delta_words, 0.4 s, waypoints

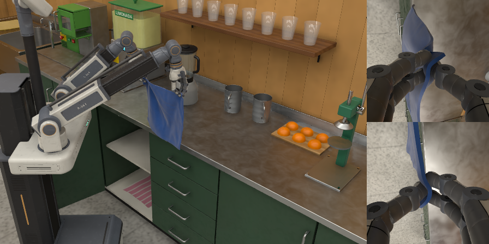R -6 845 1801, 14 99 9, 68 -16 71, 0, tips 0 -7 146, 12 4 148, -12 4 147. L -203 848 1984, 31 94 12, 64 -30 71, 0, tips 0 6 146, 12 -4 147, -12 -5 147. Camera 2073, 0 49 87, 100 -1 0

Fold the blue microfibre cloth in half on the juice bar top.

R left 13 down 8 near 43 tipnear 2 tipleft 3t500524486i500479489m500481490 L left 11 down 5 near 35 tipnear 8 cw 4t500476486i500518490m500518490
